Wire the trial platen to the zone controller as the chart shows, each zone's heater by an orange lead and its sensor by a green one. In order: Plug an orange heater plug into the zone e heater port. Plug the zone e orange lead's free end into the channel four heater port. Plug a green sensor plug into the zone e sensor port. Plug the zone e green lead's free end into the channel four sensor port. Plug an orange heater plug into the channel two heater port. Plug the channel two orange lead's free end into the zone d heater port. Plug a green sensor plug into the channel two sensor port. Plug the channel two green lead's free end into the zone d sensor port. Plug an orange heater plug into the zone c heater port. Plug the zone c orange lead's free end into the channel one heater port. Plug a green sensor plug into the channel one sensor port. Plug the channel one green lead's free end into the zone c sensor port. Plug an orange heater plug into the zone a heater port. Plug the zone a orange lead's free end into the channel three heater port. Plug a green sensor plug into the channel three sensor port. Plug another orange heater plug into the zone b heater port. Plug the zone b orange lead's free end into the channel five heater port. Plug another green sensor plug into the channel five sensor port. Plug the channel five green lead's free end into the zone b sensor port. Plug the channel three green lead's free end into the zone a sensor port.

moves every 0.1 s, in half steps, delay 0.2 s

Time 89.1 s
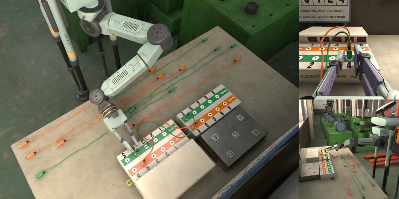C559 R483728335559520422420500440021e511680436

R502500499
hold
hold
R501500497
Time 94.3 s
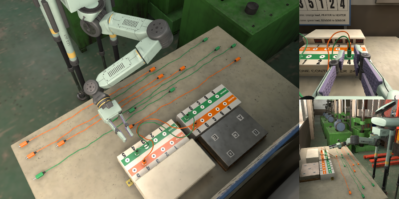C559 R477722344559520422420500440021e511676438

R500486517503502512500
R506488520506504520500
R511496519509504528500
R513502515511504531500
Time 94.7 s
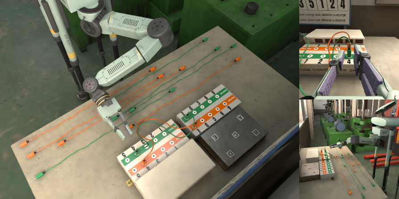C559 R476720346558522421420498440021e512675440

R515506514512500533500
R515506514514498534500
R512508514515494533500
R512508514515490533500e509502528
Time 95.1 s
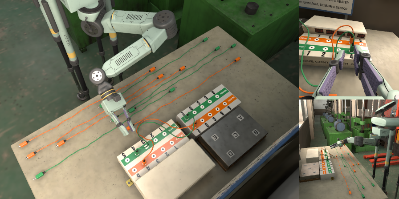C559 R479720350549540423421485441021e517675452

R512508514514488532500
R511508512515486529500
R508508512516484528500
R508508512516482528500
